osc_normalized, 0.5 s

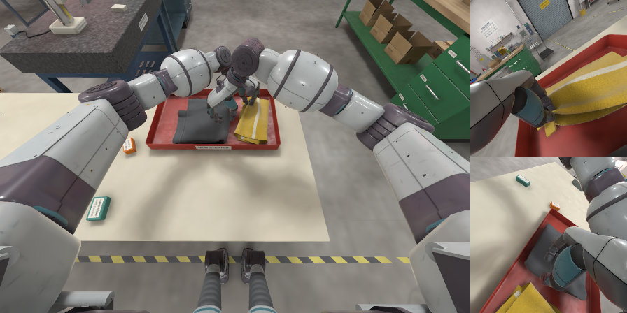R 625 41 128, 1 -15 -99, 0 99 -15, 31, tips 21 32 153, 30 83 155, 6 83 155. L 822 -77 35, 0 -13 -99, 1 99 -13, 0, tips 21 -44 154, 30 -64 155, 6 -63 155. Base. Head 0 62. Camera 175 0 633, 47 0 -88, 0 -100 0

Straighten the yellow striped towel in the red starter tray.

[0.000, 0.000, 0.000, 0.000, 0.000, 0.000, 0.48, 0.000, 0.000, 0.000, 0.000, 0.000, 0.000, 0.000, 0.000, 0.000, -0.009, 0.001, 0.114, 0.000, 0.000, 0.000, 1.00, 0.000, 0.000, 0.000, 0.000, 0.000, 0.000, 0.000, 0.000, 0.000, 0.000, 0.000, 0.000, 0.000, 0.000]
